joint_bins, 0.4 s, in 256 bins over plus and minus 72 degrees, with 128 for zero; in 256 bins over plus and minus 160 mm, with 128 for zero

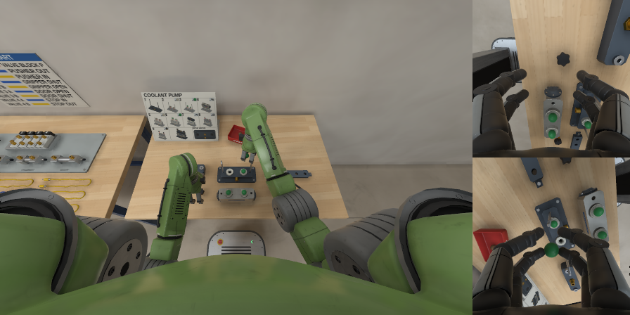R joints -19 -17 80 47 55 -142 -86, 474 -63 218, 0 -1 -100, -94 34 0, 19, tips 18 -17 147, 18 17 146, -18 19 147, -18 -18 147. L joints -6 -52 67 89 132 132 -42, 331 174 141, 0 0 -100, 100 0 0, 74, tips 19 45 147, 18 -45 147, -18 -45 146, -18 45 147. Torso joints 841. Base. Head 0 60. Camera 99 1 851, 50 0 -87, 0 -100 0

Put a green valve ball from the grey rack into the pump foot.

115 138 110 126 115 147 128 38 128 128 128 128 128 128 128 128 128 128 128 128 128 128 128 128 128 128 128 151 128 128 128 128 128 128 128 128 128 128 128 128 128 128 128 128 128 128
